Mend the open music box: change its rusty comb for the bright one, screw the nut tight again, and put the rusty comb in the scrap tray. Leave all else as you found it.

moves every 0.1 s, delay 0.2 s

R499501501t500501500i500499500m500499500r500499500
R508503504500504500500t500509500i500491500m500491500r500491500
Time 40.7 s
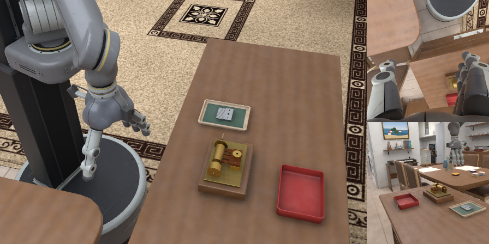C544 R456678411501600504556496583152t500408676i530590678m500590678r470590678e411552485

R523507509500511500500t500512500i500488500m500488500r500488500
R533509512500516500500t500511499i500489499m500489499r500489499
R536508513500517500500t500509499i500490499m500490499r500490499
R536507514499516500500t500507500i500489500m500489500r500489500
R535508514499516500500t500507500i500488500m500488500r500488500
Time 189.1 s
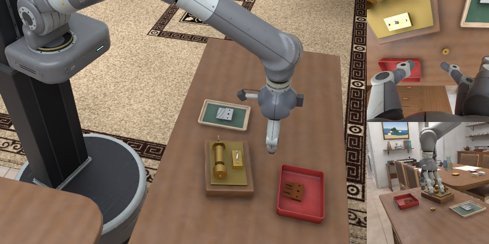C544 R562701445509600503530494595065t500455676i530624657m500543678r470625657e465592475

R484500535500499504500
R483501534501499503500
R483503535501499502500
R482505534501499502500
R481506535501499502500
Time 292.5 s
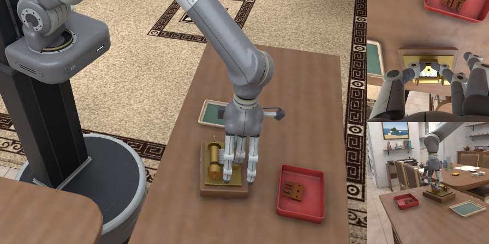C544 R537705436501600496488496401015t500481674i530595676m500520677r470596675e467583490

Rt500494501i500516490m500506500r500519487
Rt500496501i500513491m500501500r500514490
Ri500511492m500499500r500510492
Ri500508494
hold
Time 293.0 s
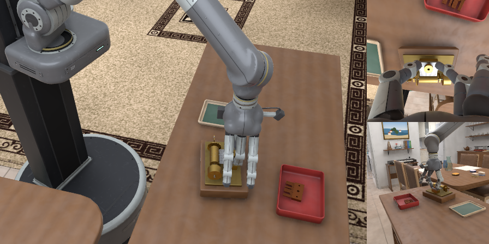C544 R537705436501600496488496401033t500472675i530621660m500528678r470622659e467583490

hold
R498500501i500501499r500501499
R496501501i500502498
R494501501500499500500
R493500501500497500500
R493500500500494500500m500500501
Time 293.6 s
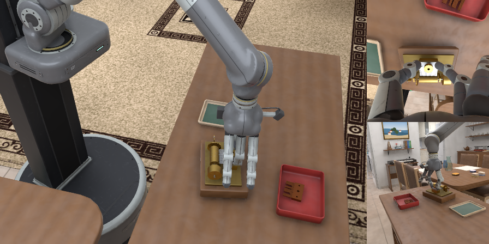C544 R536705436501600496488496401033t500471675i530623659m500528678r470624657e467583490

R494500500500492500500
R495500501500489500500
R497500501500488500500
R498501501500485500500
R499501502500479500500
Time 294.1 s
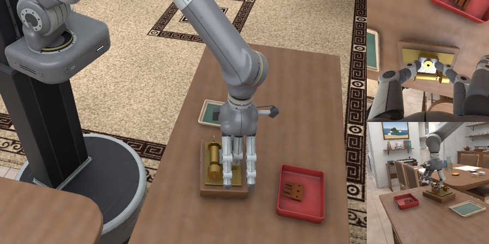C544 R533704436502600496504496400033t500471675i530623659m500528678r470625657e464581489

R499501502500472500500
R499501501500466500500
R499501500500462500500
R499501500500461500500
R500501501500462500500m500501500
